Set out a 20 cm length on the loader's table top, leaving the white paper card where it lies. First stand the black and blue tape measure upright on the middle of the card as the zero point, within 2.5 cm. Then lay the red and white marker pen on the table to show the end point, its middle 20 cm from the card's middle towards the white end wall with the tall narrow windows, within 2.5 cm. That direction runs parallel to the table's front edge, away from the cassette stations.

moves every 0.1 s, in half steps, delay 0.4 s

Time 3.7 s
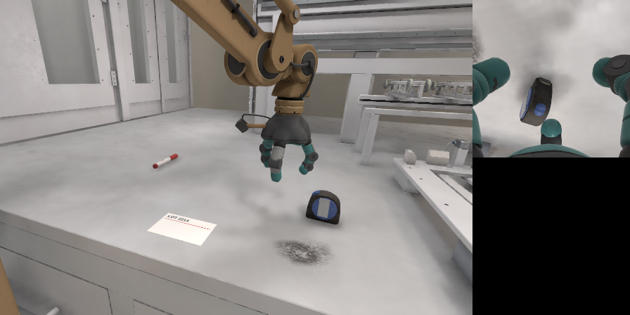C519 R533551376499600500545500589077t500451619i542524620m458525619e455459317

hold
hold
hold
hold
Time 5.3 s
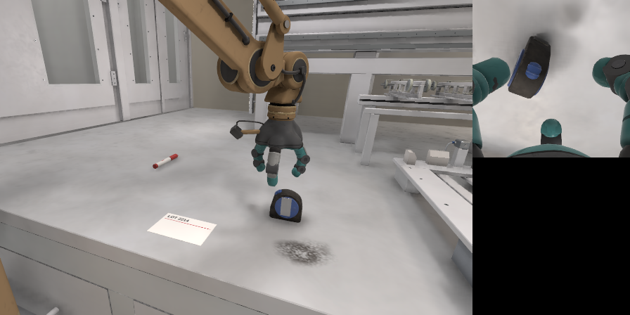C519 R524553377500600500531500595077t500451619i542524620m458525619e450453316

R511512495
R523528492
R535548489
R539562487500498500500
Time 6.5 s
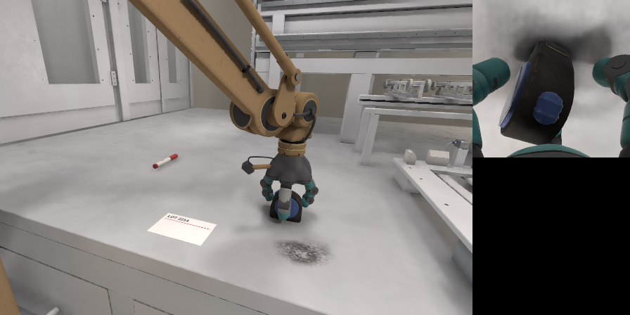C519 R531572374500600500529500596077t500451619i542524620m458525619e459465319

Rt500505498i495497498m504497498
Rt500508495i493496495m507496495
Rt500511492i491495492m509495492
Rt500511492i490494492m510494492
Rt500511494i490494494m510494494
Rt500499501i490494497m510494497
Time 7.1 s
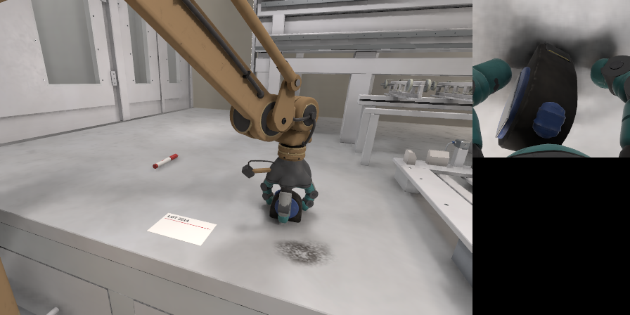C519 R532574374500600500530500596071t500454618i540523619m460523618e459466320

Rt500501500i498499499m503498499
Rt500507496i493496496m508496496
Rt500515490i488493491m512493491
Rt500514490i487492490m513492490
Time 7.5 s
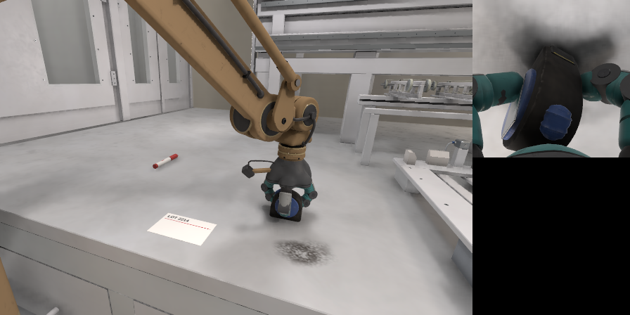C519 R532574374500600500530500596046t500466610i529517611m471517610e459466320

Rt500517488i484491485m516491485
hold
hold
R498496499i486492486m514492486
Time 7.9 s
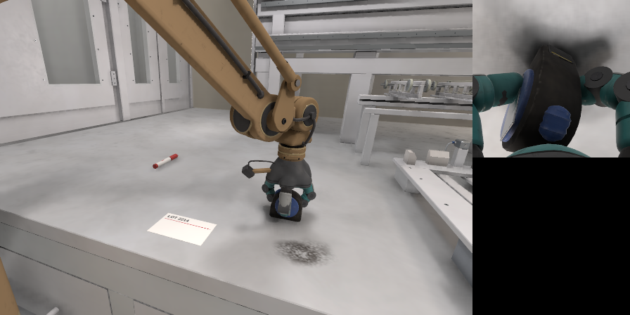C519 R532574374500600500529500596040t500466610i525514609m475514609e459466320

R498484499
R498472499
R500462500
R500458500
R500470500
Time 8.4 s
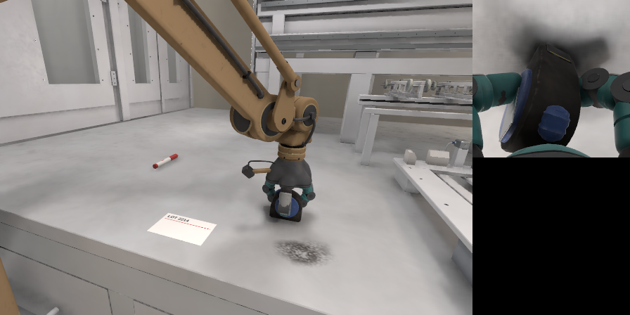C519 R531574374500600500530500596038t500466610i523513609m477513609e459466320

hold
hold
hold
R482496494
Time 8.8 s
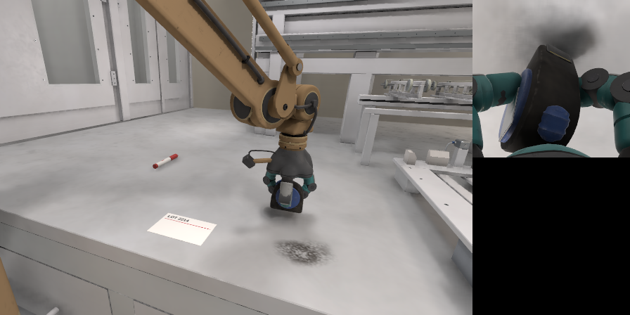C519 R532567374500600500530500596038t500466610i523513609m477513609e457463318

R461496489
R437494484500502500500
R420494481
R406496479499502502500
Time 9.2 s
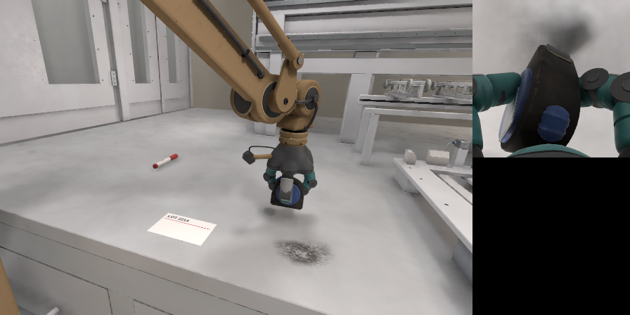C519 R530566374500600500530500596038t500466610i523513609m477513609e456461318

R402496478499502502500
R402496478
R404498480500502500500
R402500478
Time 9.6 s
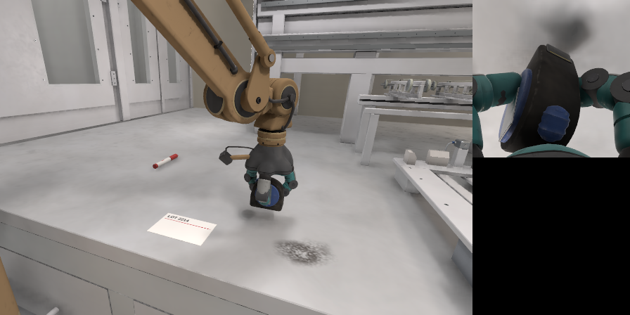C519 R517565371500600500530500595038t500466610i523513609m477513609e451454316

R403502477499502502500
R410506477
R419512478
R435520485
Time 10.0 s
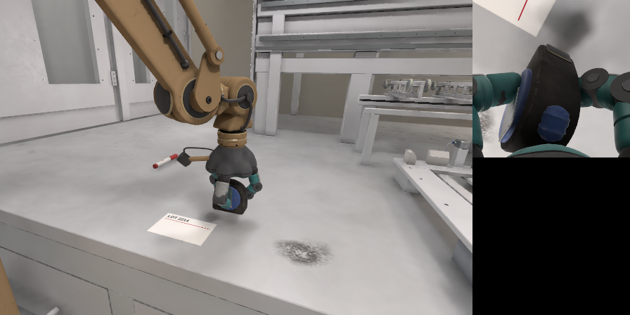C519 R496565366501600500532499595038t500466610i523513609m477513609e442445314

R453526490
R476526495
R492522497t500514491i489494490m511494490
R498512499t500505498i496498497m504498497
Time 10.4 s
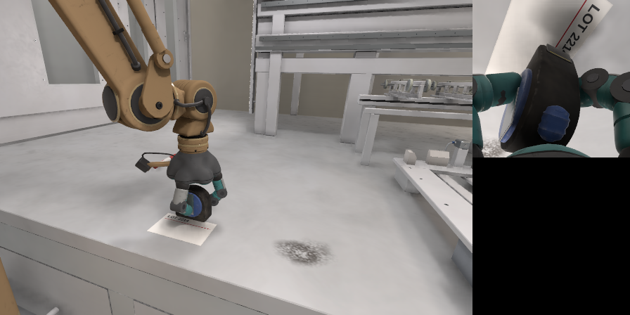C519 R478568361501600500533500595038t500466610i523513609m477513609e434440313

Rt500500501i501500500m499500500
Rt500500501
Rt500500501i501501500m499501500
Rt500500501i501501500m499501500
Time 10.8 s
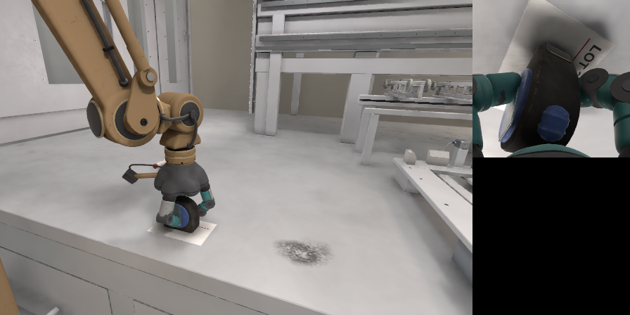C519 R473573361500600500533500595038t500465610i523513609m477513609e435442316

Rt500498502i503502500m497502500
Rt500493505i509505503m491505503
Rt500488508i513508507m487508507
Rt500491506i512507508m489507508
Rt500497503i507504506
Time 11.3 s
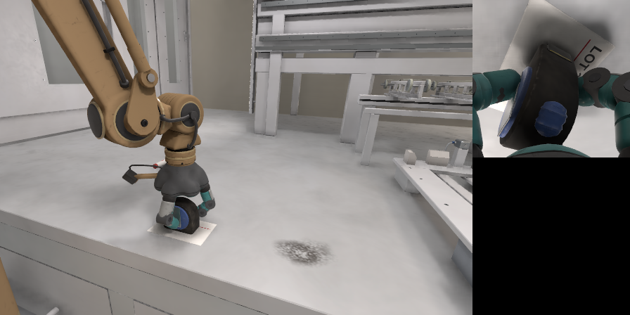C519 R473573361500600500533500595042t500462613i525514609m475514609e435442316

Rt500502500
Rt500503498i501501501
Rt500503497
Rt500502498
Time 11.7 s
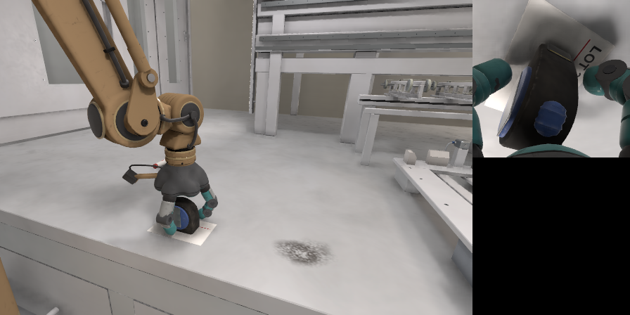C519 R473573361500600500533500595066t500452620i536521616m464521616e435442316

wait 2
R500480500
R500456500
R498430499
R495414506
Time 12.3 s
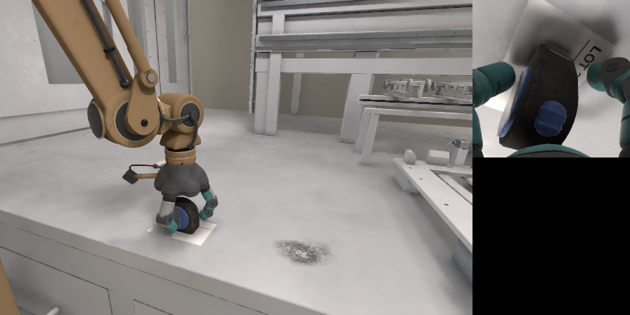C519 R473573361500600500533500595066t500456617i538522618m462522617e435442316

R483422534500496500500
R469444567500490500500t500502499i499499499m501499499
R461472588500486500500t500505496i496498496m504498496
R456494594503484500500
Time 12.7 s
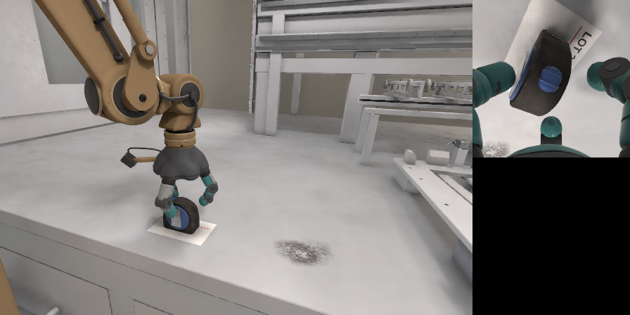C519 R473562361500600500533500595066t500456617i538522618m462522617e430437311

R455504596503482500500t500504496i496498496m504498496
R456508599502482501500t500500499i499500500m501500500
R454510600500482500500t500505498i494496497m506496497
R454512598500484500500t500501499i499499499m501499499
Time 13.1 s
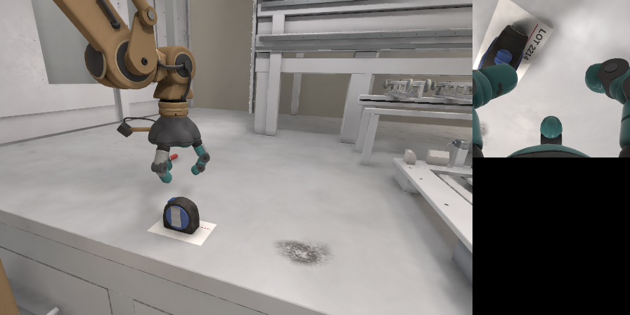C519 R466552375500600499525501597061t500459615i535520616m465520615e423433309

R452512596502484501500t500502499i498499499m503499499
R455512596502482501500t500506497i493496496m508496496
R457512597503482500500t500500499i500500499m500500499
R457514597503482500500t500504498i495497497m504498497
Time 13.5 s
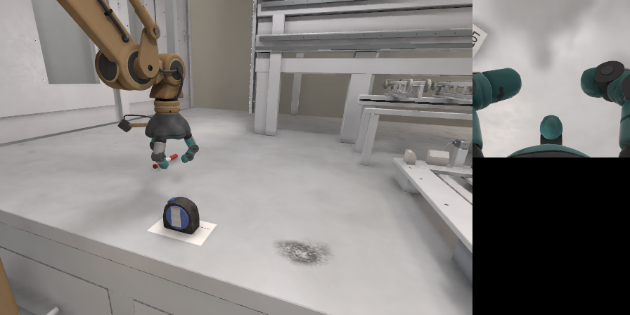C519 R457554396500600499512501599052t500463613i532518613m469518613e421438320

R455514596502484501500t500497501i503502501m496502501
R455514596502484501500
R456514594502484501500t500497501i504502501
R457514593500484500500
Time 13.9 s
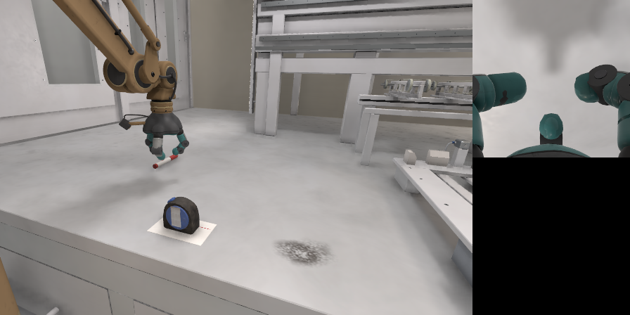C519 R447557417500600500500500600045t500466611i528516611m472516610e418447332

R462512583501488498500
R467510573503492500500
R477506552
R484504535
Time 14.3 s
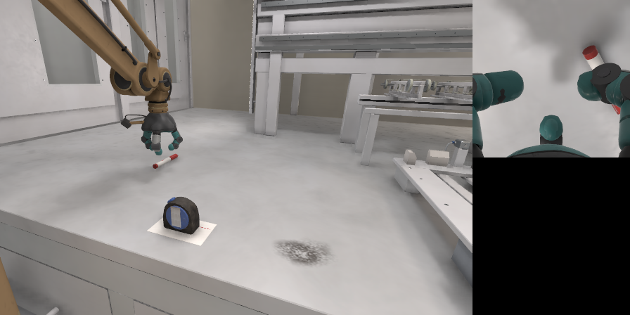C519 R438560438500600499488501599050t500464611i531518611m469518611e415459344

R493502517
hold
hold
hold
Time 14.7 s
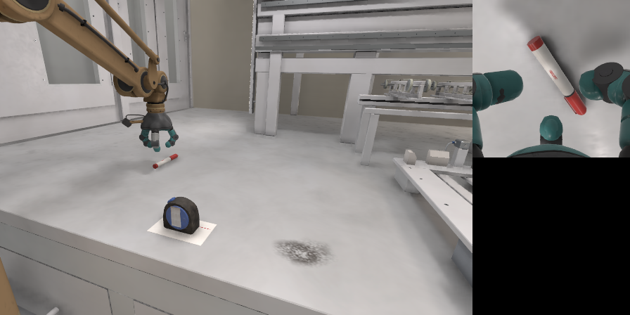C519 R431562453500600499483501599052t500464611i532518611m469518611e412473353

hold
R506510505
R513522512
R523536519
R528546520
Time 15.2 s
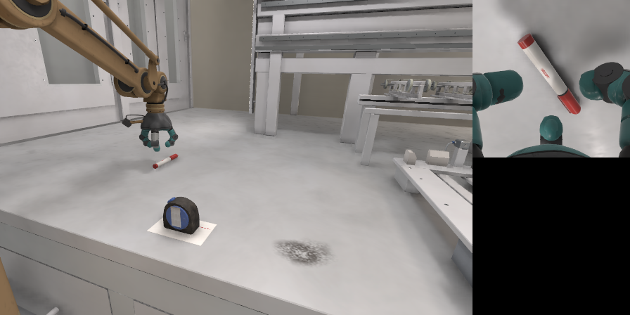C519 R431562453500600500483500599052t500464611i532518611m469518611e412473353

R523550516500498500500
R515546511
R506536505
R502524501
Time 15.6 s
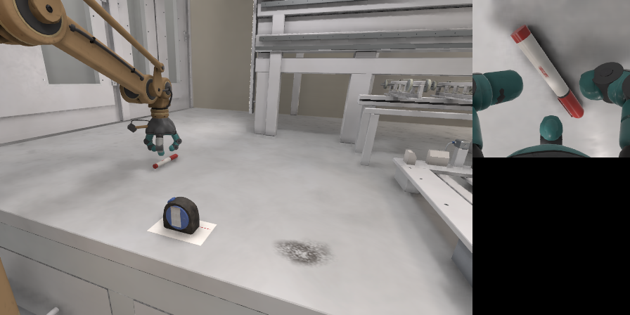C519 R434568456500600500483500599052t500464611i532518611m469518611e413479355

R498512499
hold
hold
Rt500502499i499499499m501499499
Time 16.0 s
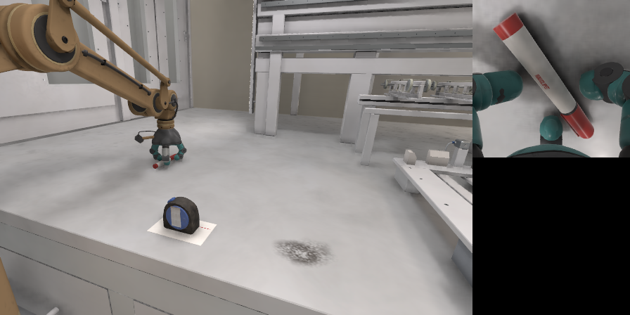C519 R437577458500600500482500598052t500464611i532518611m469518611e415490358

R499502502t500505499i496497498m504498498
Rt500509499i493496498m507496498
Rt500510500i491495499m509495499
Rt500511500i490494499m510494499
Rt500508500i489493503m511493503
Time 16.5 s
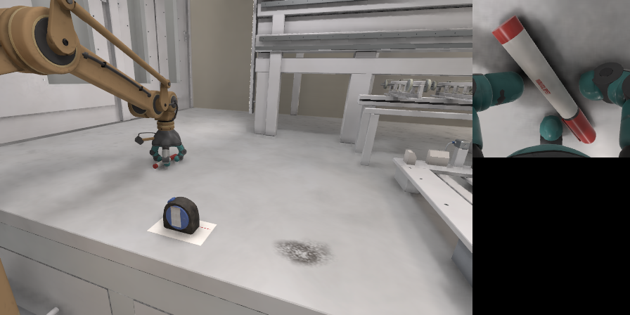C519 R437578458500600499482501598050t500465610i531518611m469518611e415491358

Ri495497500m505497500
Rt500504500i500500499m506497502
Rt500502498i496498495m503498495
Rt500503497i493496494m505497494
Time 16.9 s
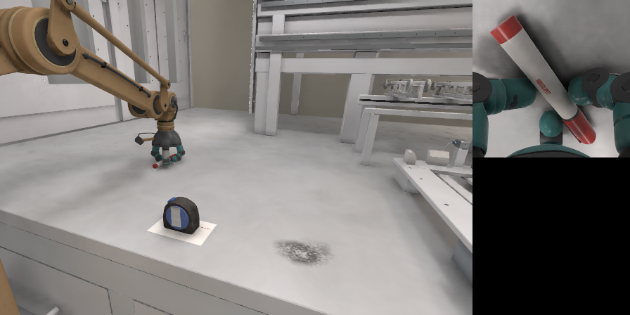C519 R437578458500600500482500598028t500477610i522513610m478513610e415491358

Rt500504496i490494493m506496492
Ri491495493
hold
Rm504498496
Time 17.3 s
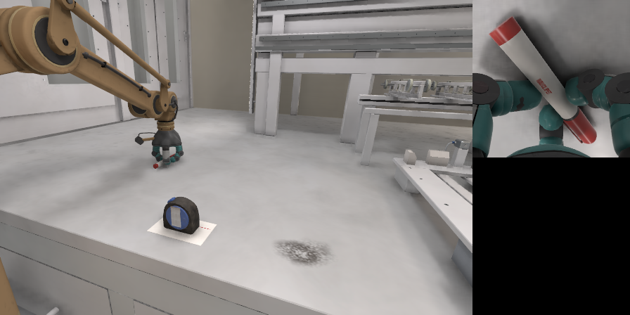C519 R437578458500600500482500598021t500480609i521512611m484510610e415491358

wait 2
R500498500
R500486500
R500474500
R498466499
R498464499
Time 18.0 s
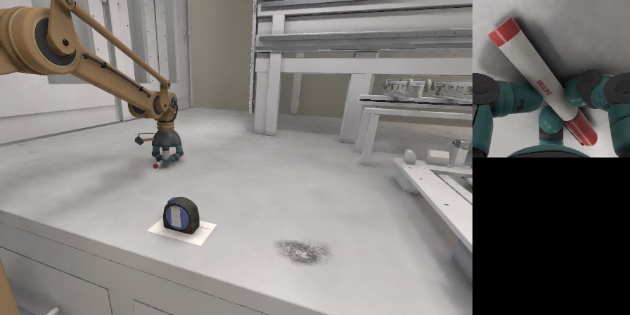C519 R437578458500600500482500598019t500481608i520512610m485509608e415491358

R498474499
hold
hold
hold
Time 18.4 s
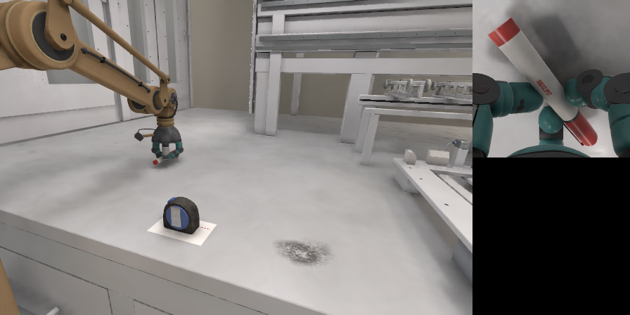C519 R437574458500600500482500598019t500481608i520512610m485509608e415488358

R499498482
R497500460
R494498434
R489498416
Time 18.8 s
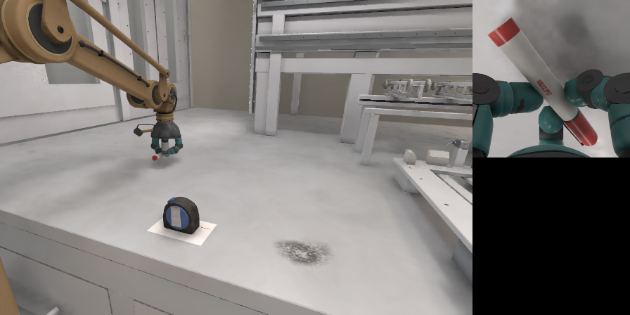C519 R437570458500600500482500598019t500481608i520512610m485509608e415486357

R489498403
R490498399
R491498397
R489498396
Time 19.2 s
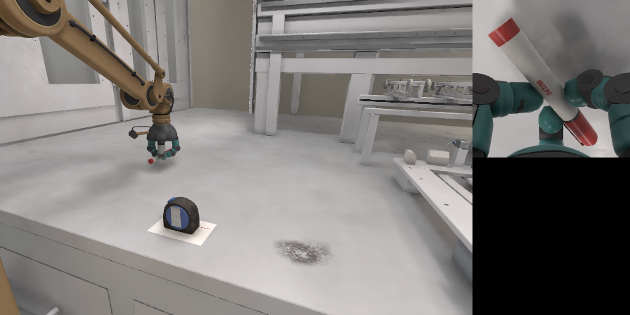C519 R436571448500600500482500598019t500481608i520512610m485509608e414476354

R489498396
R491498397
R491498397
R488498397
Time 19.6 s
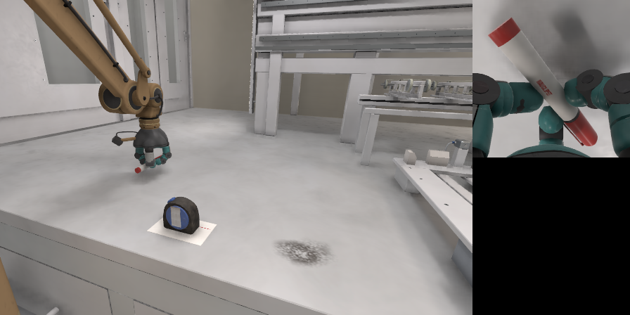C519 R433571427500600501482499598019t500482608i520512610m485509608e413459344

R488498397
R490502399
R489506403
R489512410
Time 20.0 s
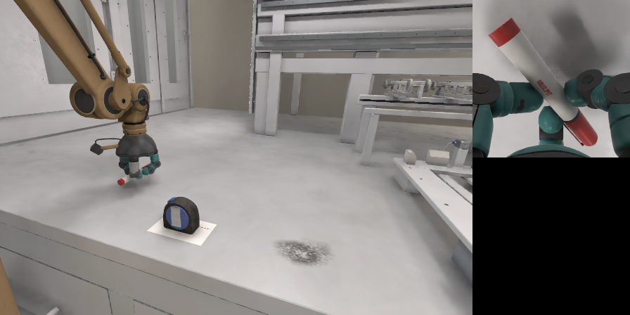C519 R431570405500600501482499598019t500482608i520512610m485509608e413448335

R491520427
R496526448
R498526472
R500522490t500502498
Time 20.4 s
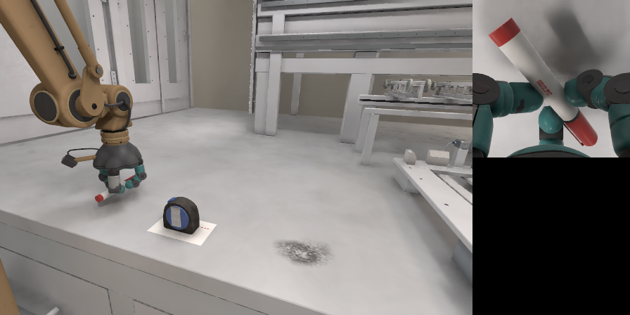C519 R428571383500600501482499598019t500482608i520512610m485509608e412441327

R500514497t500498499i495497495m500500498
Rt500491501i503502498m492505501
R500500500500498500500t500487502i508505499m487507502
Rt500487502i509505500m487508502
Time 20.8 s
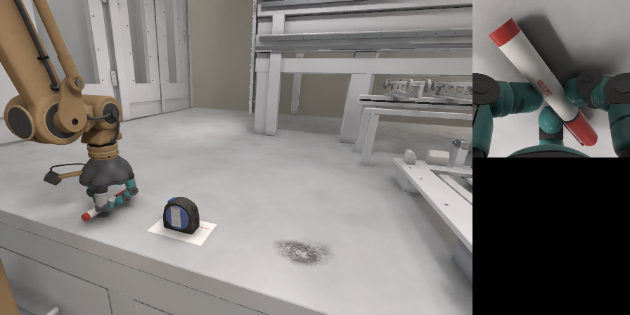C519 R427577374500600500482500598019t500482608i520512610m485509608e413441327

R500500500500500500500t500491501
Rt500496501m495503501
Ri501501500m498501500
hold
